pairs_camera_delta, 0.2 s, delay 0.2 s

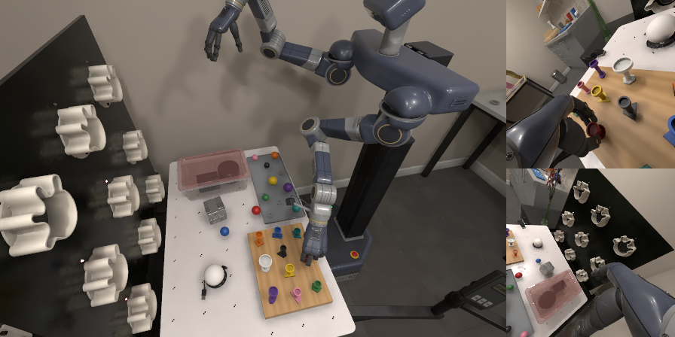R -91 -409 857, 3 71 70, -75 48 -45, 96, tips 15 -12 123, 21 106 124, 4 106 125, -13 107 122, -28 104 102. L 188 306 855, 2 72 69, 28 -67 69, 22, tips 15 -27 125, 24 -63 126, 6 -64 125, -10 -41 59, -21 -40 54. Base. Camera 881, -3 -71 -70

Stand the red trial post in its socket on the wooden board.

R: position x=+0 y=+0 z=+0 thumb thumb_x=+0 thumb_y=+0 thumb_z=+0 | L: position x=+0 y=+0 z=-1 rotation rx=-0.1 ry=+0.1 rz=+0.0 grip=+7 thumb thumb_x=+0 thumb_y=+5 thumb_z=+0 index index_x=+0 index_y=-4 index_z=+0 middle middle_x=+0 middle_y=-4 middle_z=+0 ring ring_x=-1 ring_y=+0 ring_z=+0 little little_x=-1 little_y=+0 little_z=-1 | base forward=+0 left=+0 turn_left=+0.0
